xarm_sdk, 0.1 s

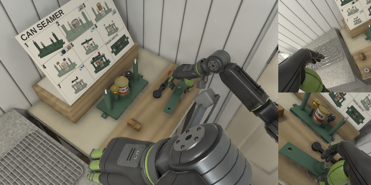R 363 -531 76, 1 1 -100, 100 -9 0, 42, tips 15 18 125, 24 75 125, 6 75 125, -10 40 66, -21 39 59. L 357 -56 396, 0 0 -100, -100 0 0, 96, tips 15 12 123, 21 -106 124, 4 -106 125, -13 -107 122, -28 -104 102. Base. Camera 285 63 825, 24 -55 -80, -92 -39 -1
right.set_servo_cartesian([362.7, -531.5, 75.7, 179.7, -0.5, 84.9])
right.set_gripper_position(373)
right.move_thumb(15.1, 18.1, 124.7)
right.move_index(23.8, 75.4, 125.2)
right.move_middle(5.9, 75.3, 125.2)
right.move_ring(-9.9, 40.1, 66.2)
right.move_little(-21.1, 39.3, 59.4)
left.set_servo_cartesian([356.9, -55.5, 396.3, 179.9, 0.1, -90.0])
left.set_gripper_position(850)
left.move_thumb(15.1, 12.0, 123.1)
left.move_index(21.1, -105.6, 124.2)
left.move_middle(4.0, -106.2, 125.3)
left.move_ring(-12.6, -106.9, 121.5)
left.move_little(-28.1, -104.4, 102.2)
base.move(0.0, 0.0, 0.0)

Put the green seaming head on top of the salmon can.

right.set_servo_cartesian([363.3, -531.5, 56.2, 179.6, -0.5, 84.9])
right.move_thumb(15.2, 17.5, 124.7)
right.move_index(23.7, 75.5, 125.2)
right.move_middle(5.9, 75.4, 125.2)
right.move_ring(-9.9, 40.0, 65.6)
right.move_little(-21.7, 39.5, 59.2)
left.set_servo_cartesian([357.0, -55.4, 396.2, 179.9, 0.1, -90.0])
base.move(0.1, 0.1, 0.0)
